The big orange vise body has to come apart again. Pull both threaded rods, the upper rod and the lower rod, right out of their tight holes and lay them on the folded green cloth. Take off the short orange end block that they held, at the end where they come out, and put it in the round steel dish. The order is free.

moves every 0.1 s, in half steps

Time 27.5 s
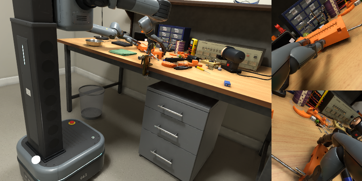C523 R542563594503600502598497520096t523492623i530613619m506612624r482605621e529496501 L497572650523597511423525442048t572413586i534354593m506342596r478352593e378525613

R491502554i496480506m497483502
R491502554t509529502i496480506m497484502e482516546
R492502556i496481506m497484502 Lm500516517
R491502554i496481506m497484502
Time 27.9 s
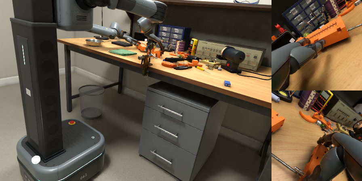C523 R541563603503600502598497520096t524492623i530613619m506611624r482605621e526498510 L497572650523597511423525442048t572413586i534355593m506343596r478353593e378525613

R489502556i496480506m497484502
R489502556i496480506m497484503 Li500502503
R489502556i495480506m497484503
R487502557i495480506m497484502 L500524493
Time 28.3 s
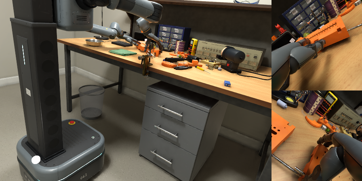C523 R539563613503600502598497520096t525492623i530613619m506611624r482605621e522499519 L497572650524597511423526442047t572413586i534355594m506343596r478353593e378525613

R487502557i495481506m497484502 Li500501502m500516517
R488502554i495481506m497484502 Lr500499500
R493504548t505535502i496485505m497469501r501493501
R494502542i497489504m497467501r501486501
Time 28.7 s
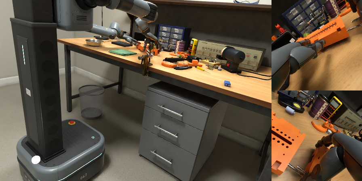C523 R538563622503600502598496520095t527495624i528600625m506614623r482606621e516499528 L497572650524596511423526442048t572413586i534355594m506343597r478352593e378525613

R493502538t504535502i497489503m497467501r501486501 L498524494i500501501m500517517
R493504535t502534501i499488501m497469501r500493502
R494504532t501535502i500491501m498469501r501493502 Li500500499r500499499
R494504519502498499500i500494501m498469502 Li500500499
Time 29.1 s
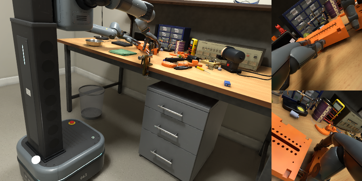C523 R537562627503600502598497520090t526494624i527588628m506614623r482604621e511499533 L497571650524596511423526442047t572413586i534356595m506344597r478352593e378525613

R496504505502496499500m498470502r501493502
R498504501501496502500i500495500m498469501 L498524494i500499498
R500506503t501535501i500495500m498469501 Li500499497m500516516r500500501
Rm498471502r501495501 Li500499497
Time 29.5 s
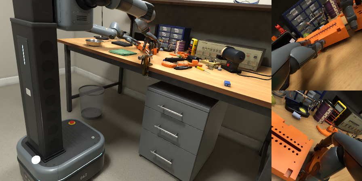C523 R537562628503600503597497523089t528495624i527588628m506614623r482603621e512499532 L497571650524596511423526442047t572413586i534355594m506344597r478352592e378525613

Rt500534502i500496501m498470502 Li500498496
Rt500525502i500497501m498482502r501495501 Li500498496r500499499
Rt500508501i500498500m499492502r500498501 Li500498495
Rt501500500i500498500m500499500r500500501 Li500498494
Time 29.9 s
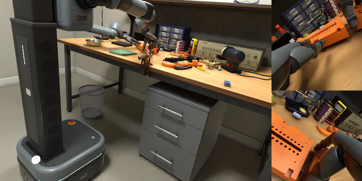C523 R536562628503600503597497523091t527495624i527590628m506615622r482604621e512499532 L497572650524596511423526442047t572413586i534355593m506343597r478352592e378525613

Rt501499500i500499500m500501499r500501500 Li501497494m500516517
Rt502499500i500501500r500502500 Li500499497r500501501
Rt502500500i500503499m500502498r500503499 Li500501502m500516518
R503506500t500496499i501509498m500504497r499507497 L499522496i500502505
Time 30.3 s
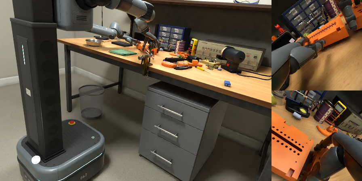C523 R536562628503600503597496522096t528491623i527590628m506618621r482606621e512499533 L497572650524597511422526442049t572413586i534353589m506343596r478352592e378525613

Rt494485493i502522491m500508492r499509495
Rt491482492i503530487m500509491r499513492 Li500501502m500517518
R504502502500500500500t492487494i503528483m500507493r499511493
Rt495494497i502519486m500503497r499510492
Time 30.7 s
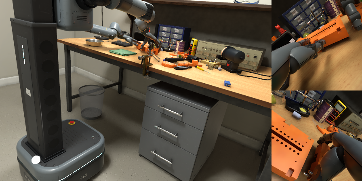C523 R536563628503600503597496522096t520475617i530618616m506627612r481619613e512499532 L497572650524596511423526442048t572413586i534354593m506343597r478352593e378525613

Rt497498499i500503498m500499501r500504497
Ri499496504m500496503r500499501
Rm500495504r500496503
Rm500495504 Lm500517517
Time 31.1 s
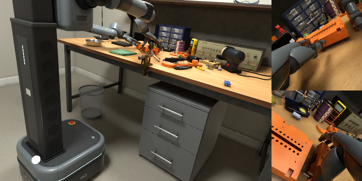C523 R536562628503600503597496522096t517473615i531620614m506624614r481621612e512499532 L497572650524596512423526442048t572413586i534354593m506343597r478352593e378525613

Rm500496503
Ri500499501m500496503
hold
R501500502 L498520494
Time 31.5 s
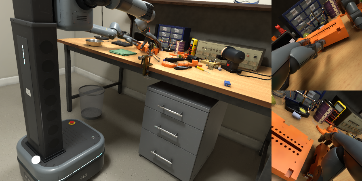C523 R536562628503600503597496522096t517473616i531619615m506620617r481620613e512499532 L497572650524596511423526442048t572413586i534354593m506343597r478352593e378525613

R502480499m500498500 L498502494
R501460492t499501500i500497502m500498501r500499502 L500480493
R501458472498502501500t500507502i499495503m500499500r501493505 L503458488m500516516
R497470452498504501500t500511505i499493505r501488507 L503446480m500511510
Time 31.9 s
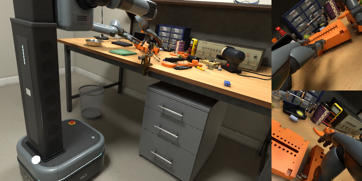C523 R536556625503600503598497522096t517476616i530616617m506618618r481618615e516496529 L497567648522597509422523442042t572413586i534354593m506355609r478352593e378522615

R495482439498504501500t500511506i499489507r501487506 L504456472
R494490432497504502500t500508504i499488506r501489504 L506476468m500489489
R493494433495506504500t500503501i499486504r501490502e529502449 L504494479m500485485
R490498440t500506502i499489502r501489500
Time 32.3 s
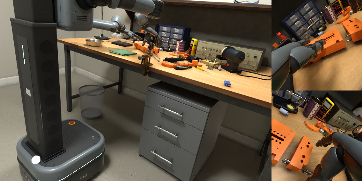C523 R535553611502600502598498518096t517487622i529602625m506618617r482602621e523494518 L498561643520598508421521442044t572413586i534354593m506350604r478352593e378521616

R487502450497504502500t499510502i499491500r501489500 L500500500m500494493
R486506458497504502500i499490500r501489500
R485508464t500506501i499489500r501488500
R486508468498502501500t500506500i499489500r501488500
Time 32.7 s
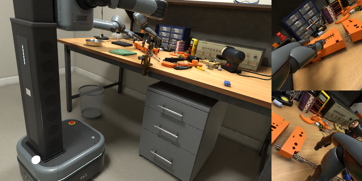C523 R532554602501600501599499516090t517496624i527588625m506618617r484587621e527494510 L498561643520598508421521442047t572413586i534354593m506344597r478352593e378521616

R491504482t500510500i499490500r501488500 L500500500
Rt500510500i499489500r501488500
Rt500510500i499488500r501488500
Rt500510500i499489500r500495500
